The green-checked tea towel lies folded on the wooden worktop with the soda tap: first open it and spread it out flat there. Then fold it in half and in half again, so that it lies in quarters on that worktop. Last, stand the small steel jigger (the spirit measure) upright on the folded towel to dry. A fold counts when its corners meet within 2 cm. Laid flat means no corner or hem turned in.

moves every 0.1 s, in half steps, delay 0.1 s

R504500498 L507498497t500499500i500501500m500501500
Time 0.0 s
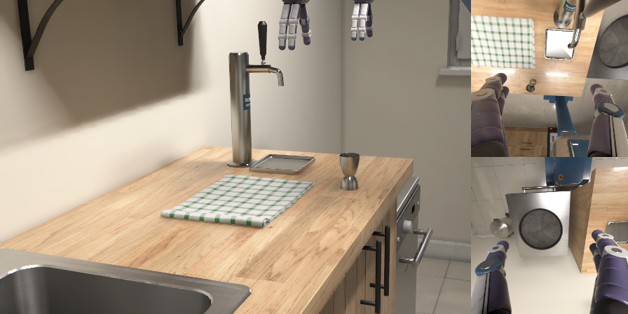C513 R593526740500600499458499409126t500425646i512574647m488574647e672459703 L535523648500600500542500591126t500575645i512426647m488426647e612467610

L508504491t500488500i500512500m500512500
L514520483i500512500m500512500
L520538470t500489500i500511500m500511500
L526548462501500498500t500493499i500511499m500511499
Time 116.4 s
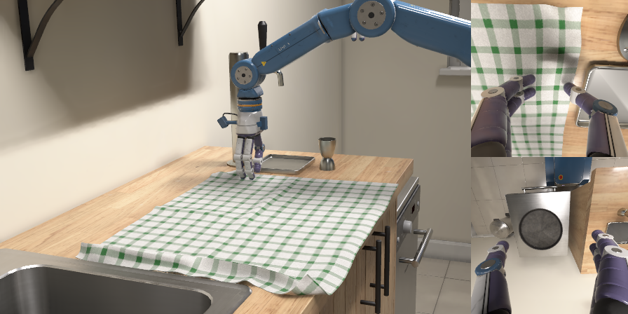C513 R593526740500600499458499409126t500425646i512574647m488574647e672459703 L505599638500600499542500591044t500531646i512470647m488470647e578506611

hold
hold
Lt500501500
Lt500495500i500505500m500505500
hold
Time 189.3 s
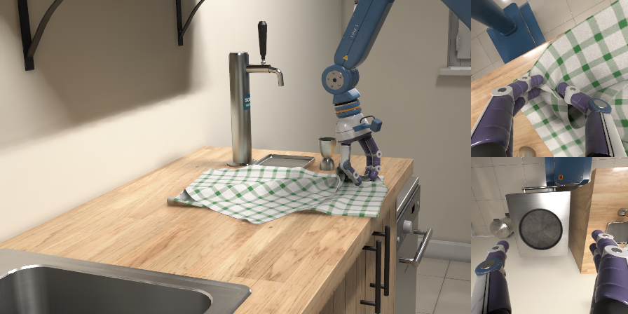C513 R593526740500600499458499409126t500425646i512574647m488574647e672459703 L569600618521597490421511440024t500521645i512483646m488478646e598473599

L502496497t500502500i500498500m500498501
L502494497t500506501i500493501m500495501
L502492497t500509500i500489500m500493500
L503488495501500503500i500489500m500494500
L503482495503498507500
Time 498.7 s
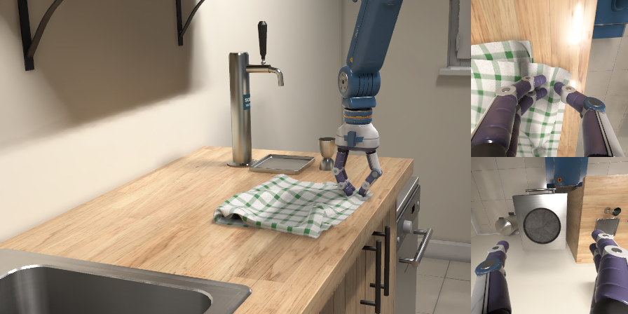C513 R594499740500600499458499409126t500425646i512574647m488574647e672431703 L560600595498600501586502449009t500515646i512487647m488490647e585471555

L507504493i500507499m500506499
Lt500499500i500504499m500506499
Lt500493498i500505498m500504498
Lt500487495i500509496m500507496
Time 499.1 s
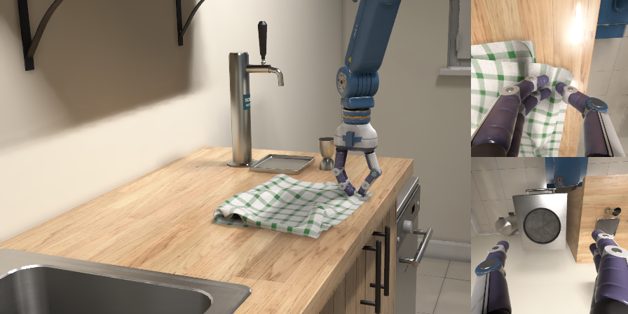C513 R594499740500600499458499409126t500425646i512574647m488574647e672431703 L559600595498600501586502449007t500518646i512491647m488497647e585471557

Lt500482492i500512494m500510494
Lt500486494
Lm500508496
Li500507497
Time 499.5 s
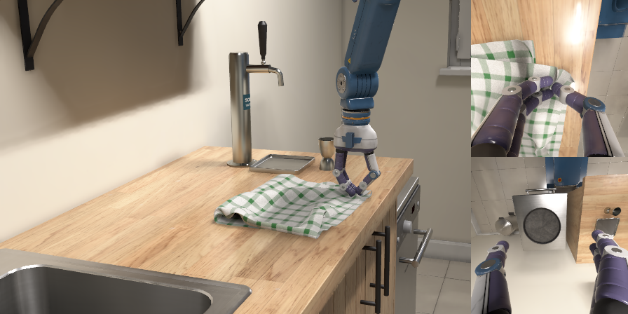C513 R593499740500600499458499409126t500425646i512574647m488574647e672431703 L559600595498600501586502449000t500511643i512497644m488500644e584471557

hold
hold
L511494491
L511488491
L510482492
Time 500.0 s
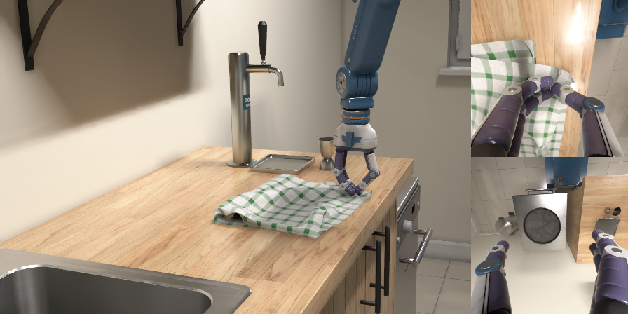C513 R593499740500600499458499409126t500425646i512574647m488574647e672431703 L559600595498600501586502449000t500511643i512498644m488500645e585471557

L509476494
L503472495
L501470496m500509496
L499474494
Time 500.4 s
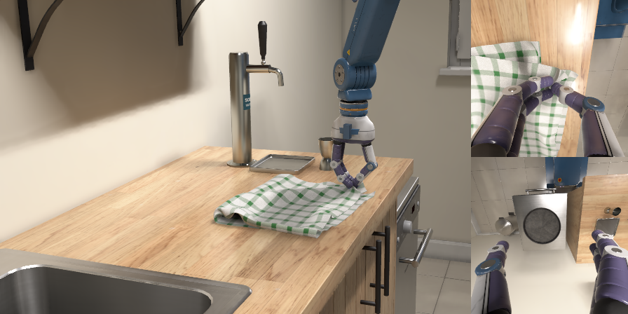C513 R593499740500600499458499409126t500425646i512574647m488574647e672431703 L557595596498600501586502449000t500511643i512498644m488499645e587469555

L502478494
Lt500489495
hold
hold
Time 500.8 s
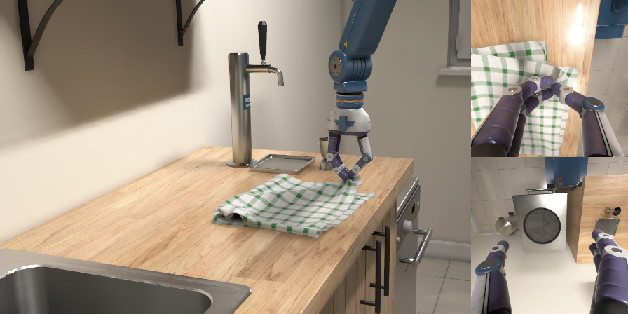C513 R593499740500600499458499409126t500425646i512574647m488574647e672431703 L556592597498600501586502449000t500511643i512498644m488499645e588466556

L512498489
hold
L512498489
L517504485
L523510484500502500500
L528514480
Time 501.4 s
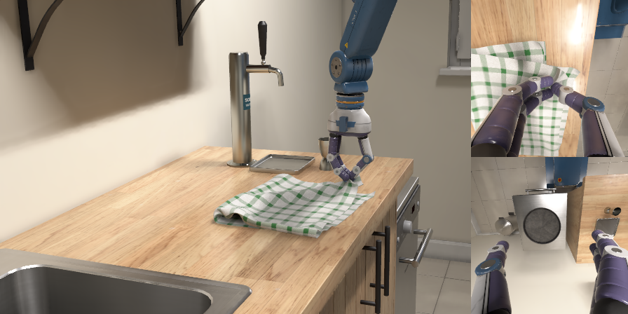C513 R593499740500600499458499409126t500425646i512574647m488574647e672431703 L556592596498600501586502449000t500511643i512498644m488499645e588466555

L529516479498502499500
L529516479499502497500
L529516481
L526514483498502499500
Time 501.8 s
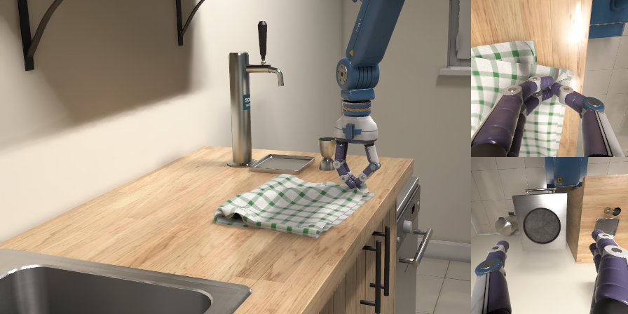C513 R593499740500600499458499409126t500425646i512574647m488574647e672431703 L559596594498600502585502447000t500511643i512498644m488499645e588470552

L526512483
L522508486498502499500
L522508486
hold
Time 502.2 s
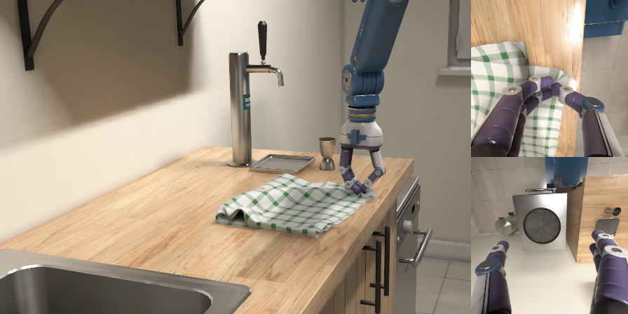C513 R593499740500600499458499409126t500425646i512574647m488574647e672431703 L562599593498600501584502446000t500511643i512498644m488499645e587472550

hold
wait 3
Lt500491496i500504498m500506496
Lt500499499i500495501m500495500
Lt500509501i500484502m500483501
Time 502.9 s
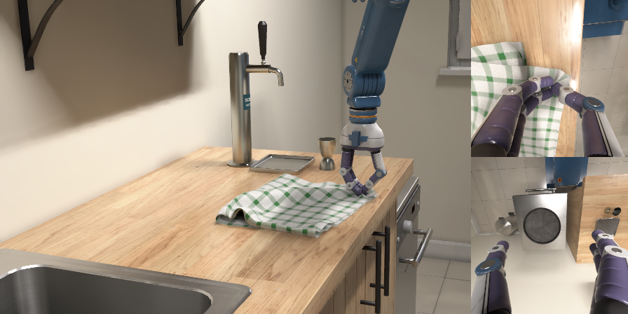C513 R593499740500600499458499409126t500425646i512574647m488574647e672431703 L562599593498600501584502446000t500511643i512498644m488499645e587473550

Lt500513502i500481503m500480502
Li500484502m500482501
Li500492501m500491501
hold
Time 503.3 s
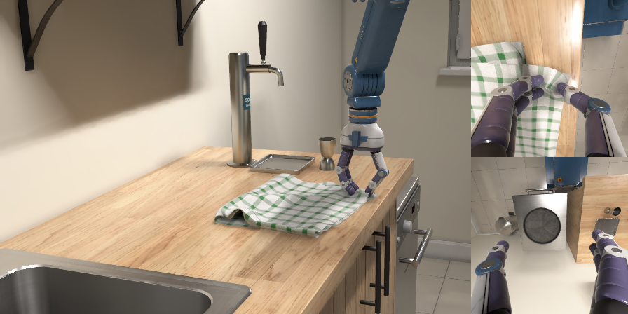C513 R593499740500600499458499409126t500425646i512574647m488574647e672431703 L562599593498600501584502446023t500521645i512481646m488481646e587473550

hold
L512498489
hold
hold
L511498491
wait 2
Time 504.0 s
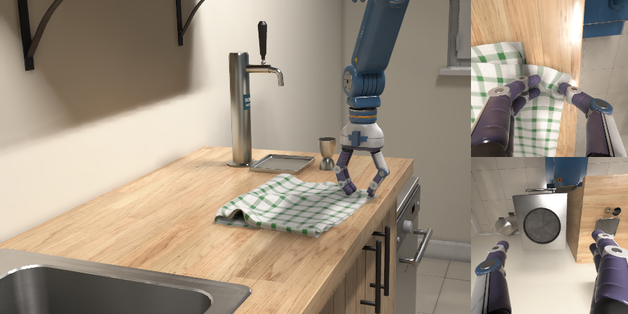C513 R593499740500600499458499409126t500425646i512574647m488574647e672431703 L562599593498600501584502446028t500523645i512478647m488478647e587473551

hold
L512498489
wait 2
L512490489
L512484489
L512480489499492497500
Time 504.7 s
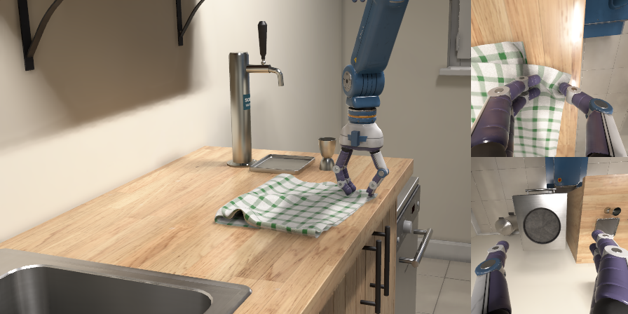C513 R593499740500600499458499409126t500425646i512574647m488574647e672431703 L562599593498600501584502446028t500523645i512478647m488478647e587472550

L512480486499484497500
L512482482498470499500
L512486479498458499500
L513488477499452497500
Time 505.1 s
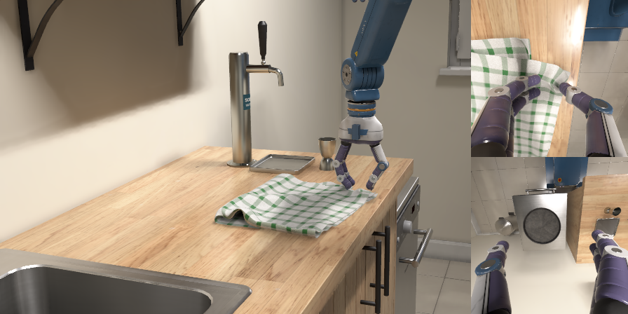C513 R593499740500600499458499409126t500425646i512574647m488574647e672431703 L562595593498600501590502456028t500523645i512478647m488478647e590472546

L511490476499448497500
L511490476499446497500
L511490476498450496500
L512490479498454496500
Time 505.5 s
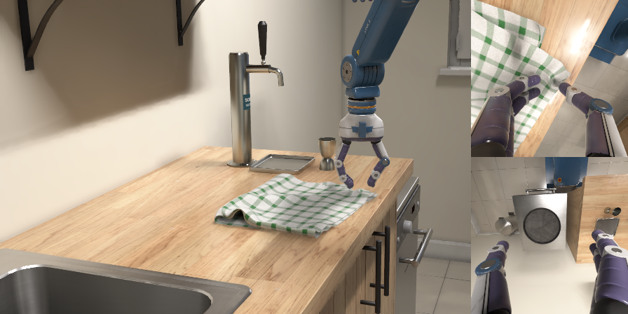C513 R593499740500600499458499409126t500425646i512574647m488574647e672431703 L561594591499600500600501492028t500523645i512478647m488478647e592474541

L511490481499464497500
L512494482498480499500
hold
L514496486
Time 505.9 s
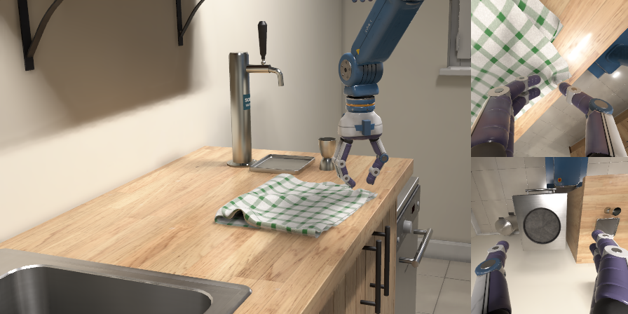C513 R593499740500600499458499409126t500425646i512574647m488574647e672431703 L561593589500600500598500517028t500523645i512478647m488478647e594476538

hold
hold
L513498487501512498500
L512500489500526500500
L512502489500538500500
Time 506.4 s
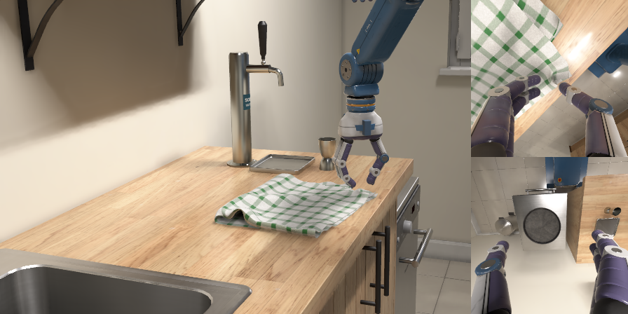C513 R593499740500600499458499409126t500425646i512574647m488574647e672431703 L561593589500600500599500514028t500523645i512478647m488478647e594476538

L514502490500544500500
L514502490502548501500
L514502490501550503500
L514504490501548503500
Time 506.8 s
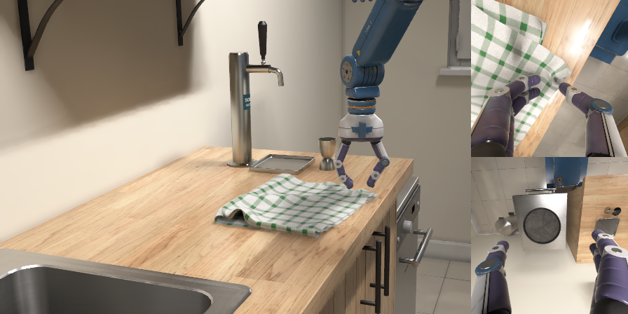C513 R593499740500600499458499409126t500425646i512574647m488574647e672431703 L561594590498600500599502484028t500523645i512478647m488478647e593476539

L514506490500544500500
L512508489500536500500
L512510489500524500500
L512516489500512500500
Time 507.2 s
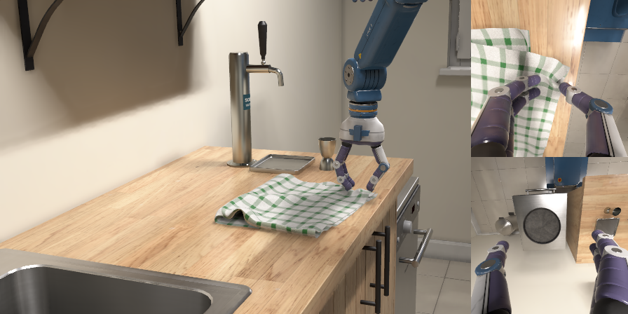C513 R593499740500600499458499409126t500425646i512574647m488574647e672431703 L561596590497600501589504454028t500523645i512478647m488478647e592476540

L512516489
L511514491
L508508491
L509502490
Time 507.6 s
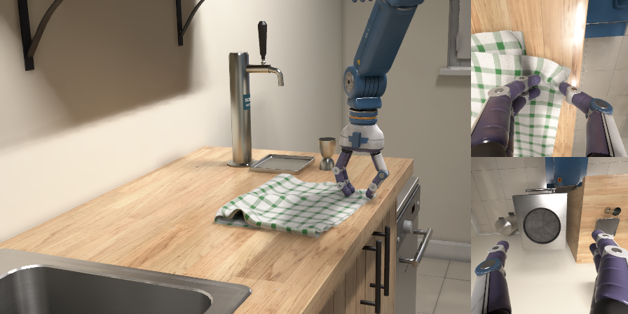C513 R593499740500600499458499409126t500425646i512574647m488574647e672431703 L561600591496600502586504449028t500523645i512478647m488478647e589476544

hold
hold
Lt500499501
Lt500496501i500505500m500505500
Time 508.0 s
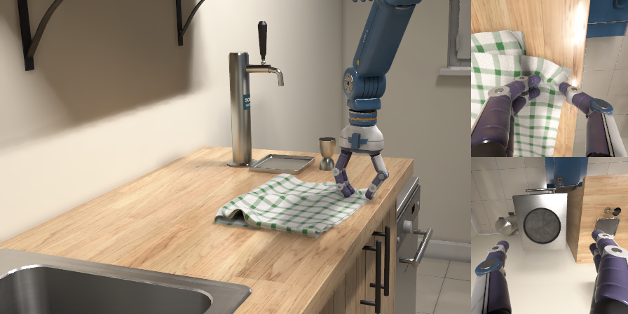C513 R594499740500600499458499409126t500425646i512574647m488574647e672431703 L561600591496600502586504449028t500523645i512478647m488478647e589476545

hold
L509502490t500495500i500505500m500506500
Lt500494500i500505500m500506500
L507502490502500501500i500505500m500506500
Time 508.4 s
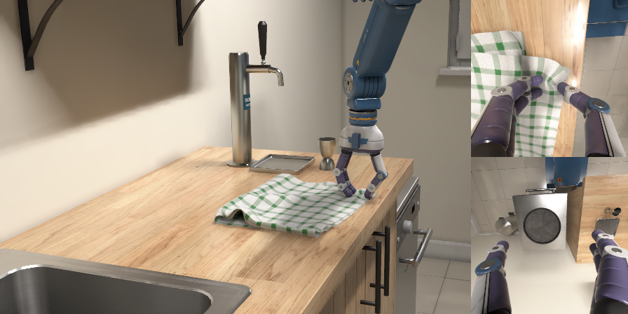C513 R594499740500600499458499409126t500425646i512574647m488574647e672431703 L561600591497600501586504449021t500520646i512482647m488482647e589476545

L506502492t500495500i500505500m500506500
L506502492502500501500t500495500i500505500m500506500
Lt500495500i500505500m500506500
L507502490t500501500i500506500m500506500
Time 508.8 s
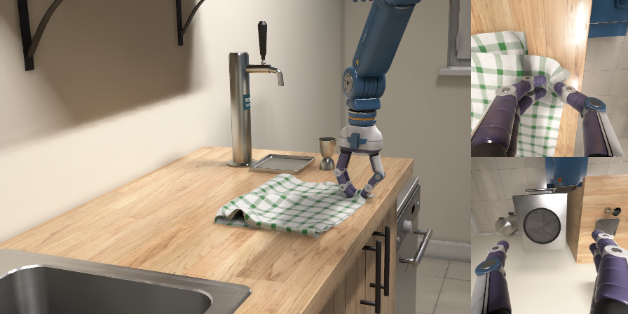C513 R594499740500600499458499409126t500425646i512574647m488574647e672431703 L560600591496600502586505449010t500515646i512487647m488488647e589476545

L507504490i500506500m500507500
L506504492i500506500m500507499
Li500506499m500507499
L509504490i500506499m500506499
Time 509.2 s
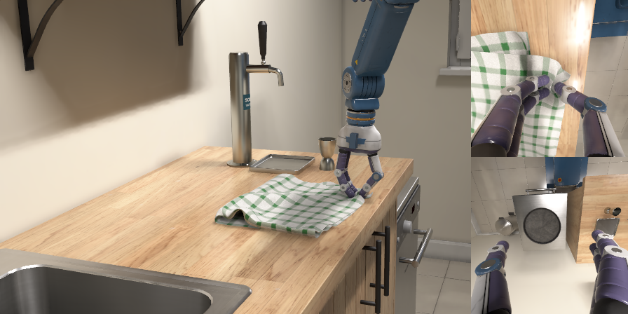C513 R594499740500600499458499409126t500425646i512574647m488574647e672431703 L559600592495600503586505449006t500517646i512493647m488494648e588475546

Lt500496498i500504498m500504498
Lt500486495i500509496m500510495
Lt500478490i500514492m500516491
Lt500477489i500516491m500517490
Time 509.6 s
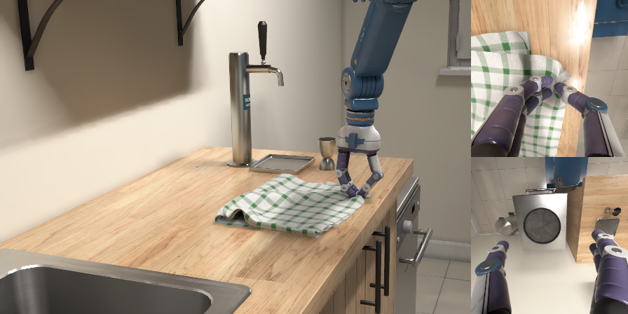C513 R594499740500600499458499409126t500425646i512574647m488574647e672431703 L559600592495600503586505449000t500516645i512498646m488499646e588475547

Li500515492m500516491
hold
hold
L511494491
L508488491
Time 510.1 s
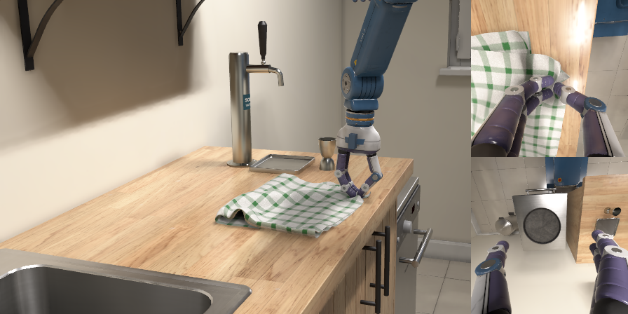C513 R594499740500600499458499409126t500425646i512574647m488574647e672431703 L559600592495600503586506449000t500514644i512498645m488499646e588475547

L507478493
L505470496
L505468496
L505472496
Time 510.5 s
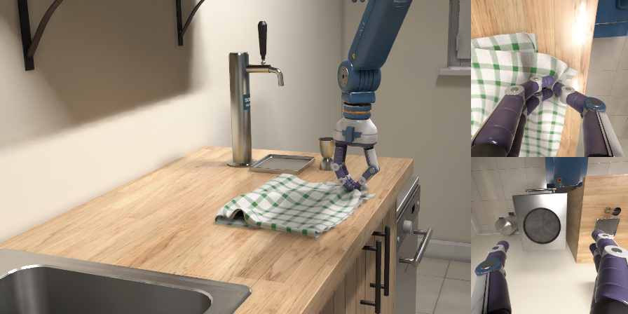C513 R593499740500600499458499409126t500425646i512574647m488574647e672431703 L557596593495600503586506449000t500514644i512499645m488499646e589473546

L506482494
hold
L512498489
hold
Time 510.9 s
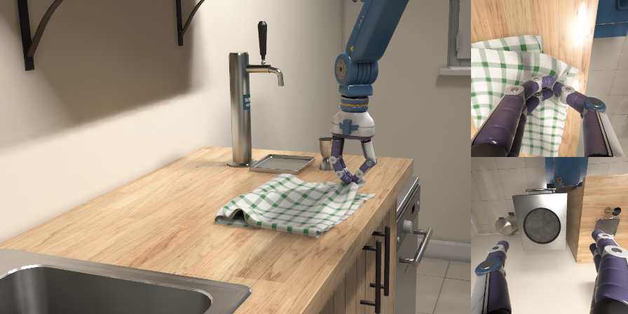C513 R593499740500600499458499409126t500425646i512574647m488574647e672431703 L556593594495600503586506449000t500514644i512499645m488499646e590471547

hold
hold
L501486491499498497500
L486474495498498496500
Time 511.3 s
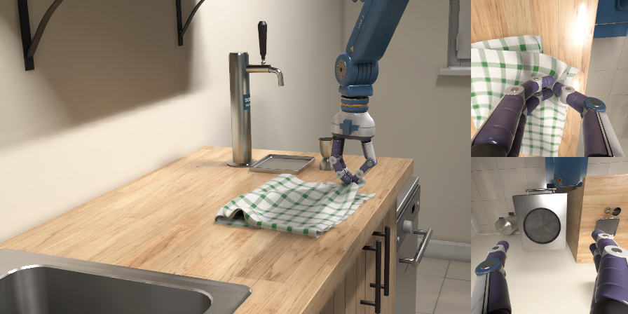C513 R593499740500600499458499409126t500425646i512574647m488574647e672431703 L556593594495600503586505449000t500514644i512499645m488499646e590471547

L474462499496496495500
L467456502497496493500
L463456504497496493500
L461460505
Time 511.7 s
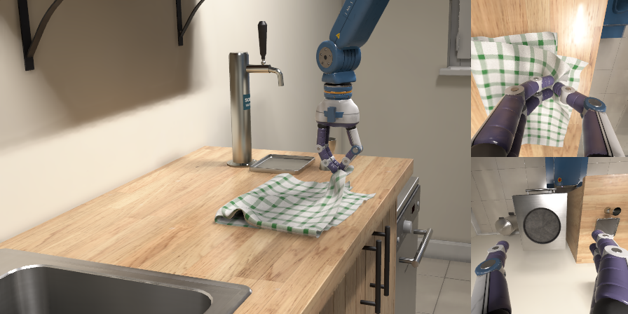C513 R593499740500600499458499409126t500425646i512574647m488574647e672431703 L548585596499600501587502451000t500514644i512499645m488499646e590464555

L457464507
L454472508498498499500
L458482508
L468490508
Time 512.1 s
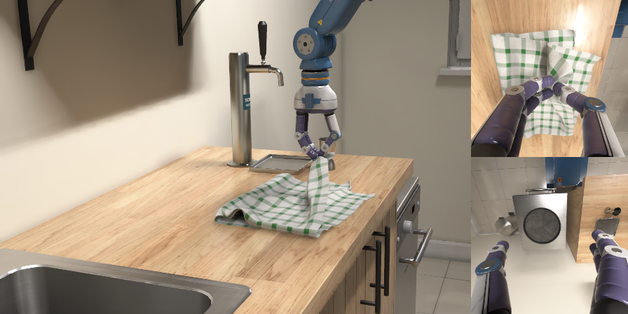C513 R593499740500600499458499409126t500425646i512574647m488574647e672431703 L537579599500600499588499452000t500514644i512499645m488499646e588460566

L493508500
L514526493
L531538487
L538542482
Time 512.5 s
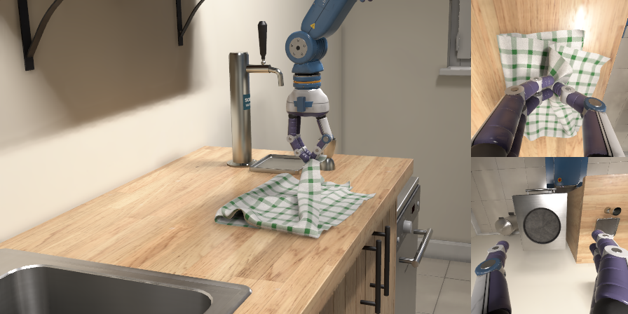C513 R593499740500600499458499409126t500425646i512574647m488574647e672431703 L535582600500600499588499452000t500514644i512499645m488499646e586461571

L544542481
L544538481
L541534482500500500500
L542532480
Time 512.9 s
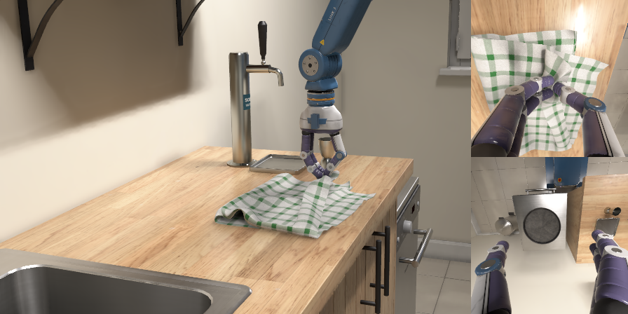C513 R593499740500600499458499409126t500425646i512574647m488574647e672431703 L543591599500600500588500452000t500514644i512499645m488499646e584465569

L539526481
L534520482
L530514484
L524510485
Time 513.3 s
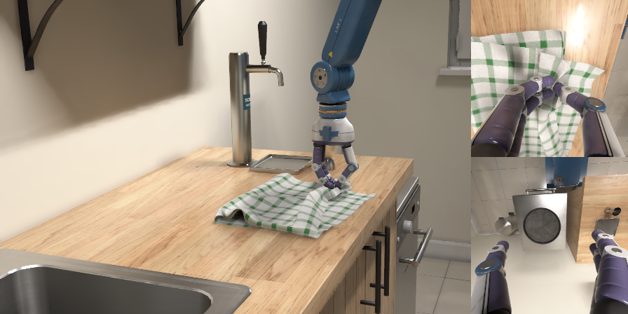C513 R593499740500600499458499409126t500425646i512574647m488574647e672431703 L548597597500600500588500452000t500514644i512499645m488499646e583468566

hold
L514500490
hold
hold
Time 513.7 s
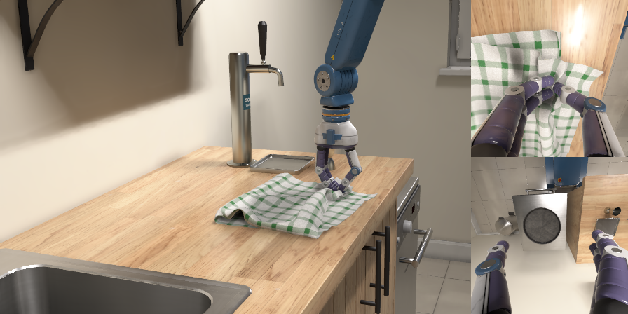C513 R593499740500600499458499409126t500425646i512574647m488574647e672431703 L549599597500600500588500452000t500514644i512499645m488499646e582469565

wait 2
L498482489498496499500
L483468486498494499500
L470456487500492500500
L463450487500488500500
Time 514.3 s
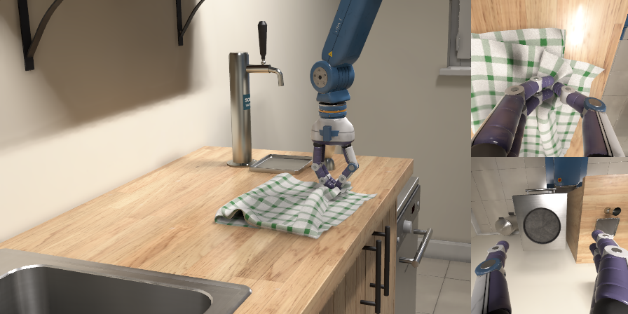C513 R593499740500600499458499409126t500425646i512574647m488574647e672431703 L547596596501600500589499454000t500514644i512499645m488499646e583468565

L458446486499488502500
L454450486497486501500
L449456483498484499500
L445464482500484500500
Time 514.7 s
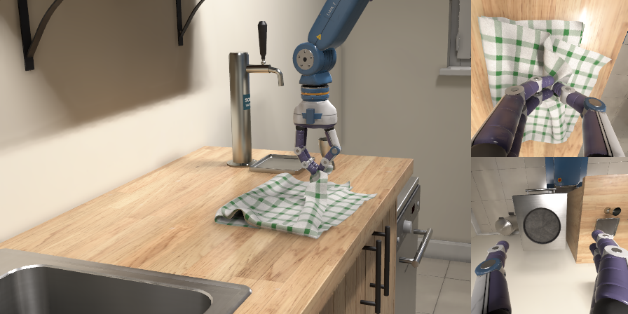C513 R593499740500600499458499409126t500425646i512574647m488574647e672431703 L536586595500600500592500461000t500514644i512499645m488499646e585464565

L441470480499482502500
L440474479499482502500
L440480479499482502500
L441490477499482502500
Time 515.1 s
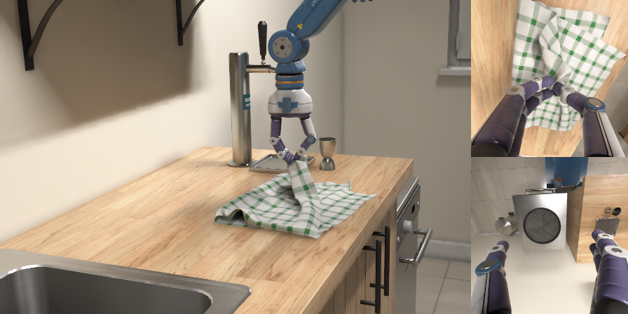C513 R593499740500600499458499409126t500425646i512574647m488574647e672431703 L523580593500600500596500473000t500514644i512499645m488499646e584465568

L439500476499482504500
L439510476498482506500
L444514476497484508500
L448518477500484507500
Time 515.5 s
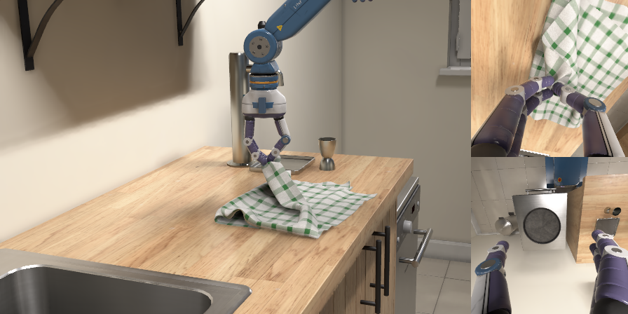C513 R593499740500600499458499409126t500425646i512574647m488574647e672431703 L508580589498600500599502485000t500514644i512499645m488499646e579472573

L454522479500486507500
L462526481500488507500
L474528485498490506500
L487530487499492504500
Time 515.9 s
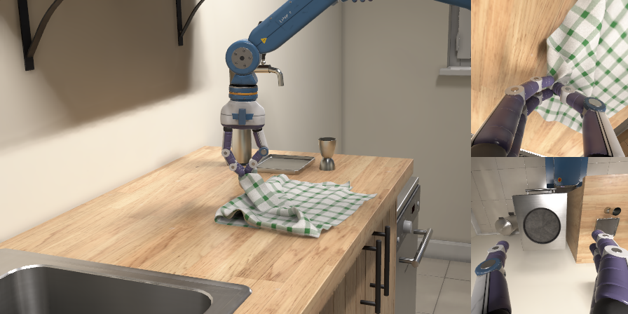C513 R593499740500600499458499409126t500425646i512574647m488574647e672431703 L497585586494600500600506495000t500514644i512499645m488499646e574483577

L506524492499494502500
L519518496498496499500
L530514498499498497500
L536510500501498496500
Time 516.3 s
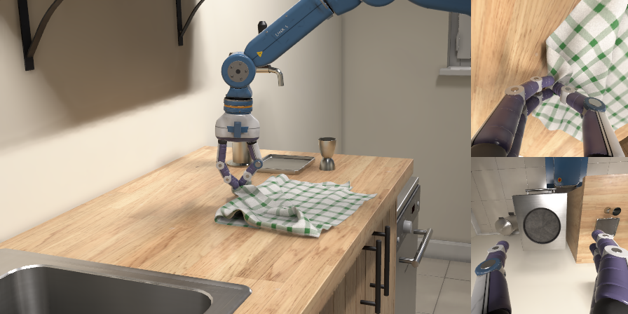C513 R593499740500600499458499409126t500425646i512574647m488574647e672431703 L495591586494600500600506499000t500514644i512499645m488499646e572488579

L536506500499498494500
L536506500497498493500
L533504501499500494500
L527500499499500494500
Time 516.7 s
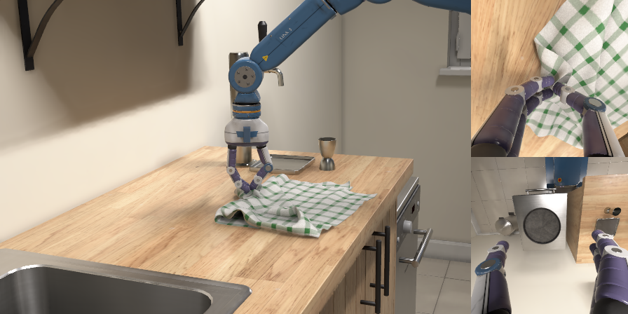C513 R593499740500600499458499409126t500425646i512574647m488574647e672431703 L501594587498600500600502499000t500514644i512499645m488499646e572486579

L518498495
hold
hold
hold
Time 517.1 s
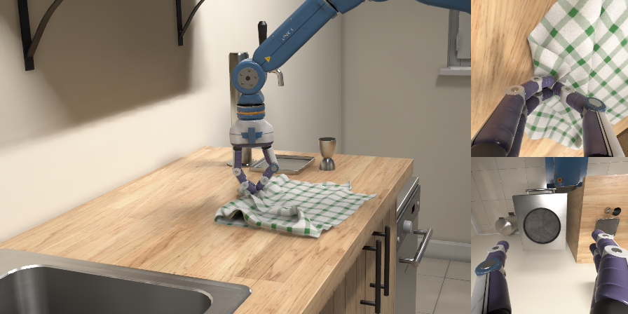C513 R593499740500600499458499409126t500425646i512574647m488574647e672431703 L504594588500600500600500498000t500514644i512499645m488499646e573486579

hold
Lt500482491i500511493m500513492
Lt500492496i500499498m500500497
Lt500504500i500485501m500485500
Lt500509501i500481502m500481501
Lt500512502i500481502m500480502
Lt500507502i500490501m500489501
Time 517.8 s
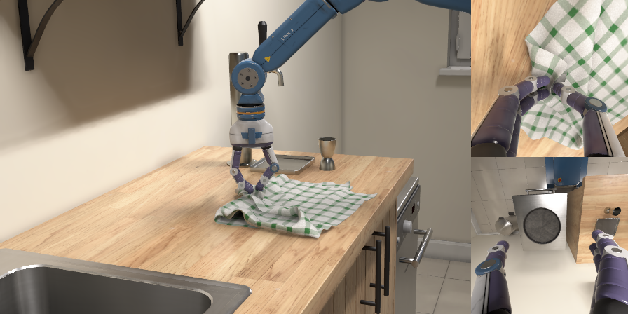C513 R593499740500600499458499409126t500425646i512574647m488574647e672431703 L504594588500600500600500498010t500516644i512488646m488489645e573486579

hold
Lm500500501
Li500501500m500501500
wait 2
L509484494
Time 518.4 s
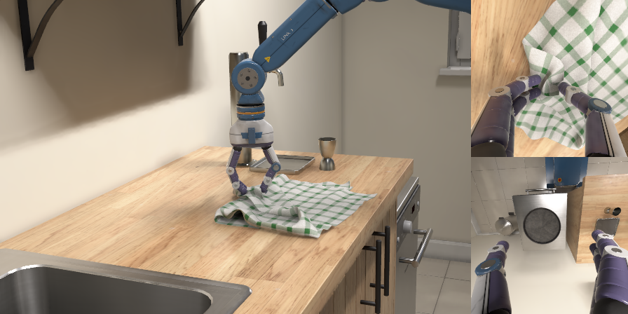C513 R593499740500600499458499409126t500425646i512574647m488574647e672431703 L504594588500600500600500498026t500523646i512479647m488479647e573486579

L512470493
L522460496500502500500
L537458499500506500500
L560466500497512501500
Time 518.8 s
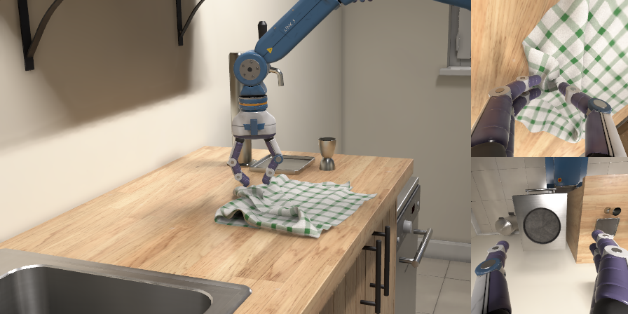C513 R593499740500600499458499409126t500425646i512574647m488574647e672431703 L506589589500600501600500497026t500523646i512479647m488479646e574481577

L581474502497518501500
L596480504498524499500
L599484504499526497500
L601494501499526497500
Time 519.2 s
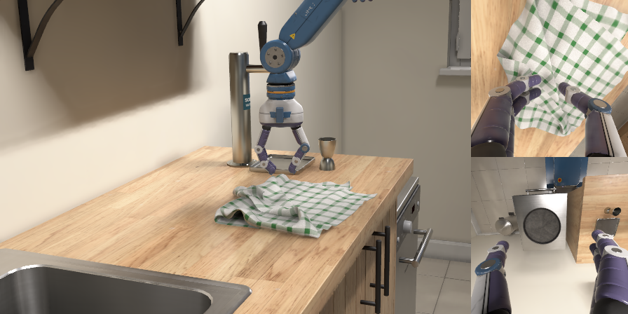C513 R593499740500600499458499409126t500425646i512574647m488574647e672431703 L522584591499600500598501481026t500523646i512479647m488479646e581470570

L600504495498526499500
L599514489497526498500
L599520485498524496500
L599522485498524496500
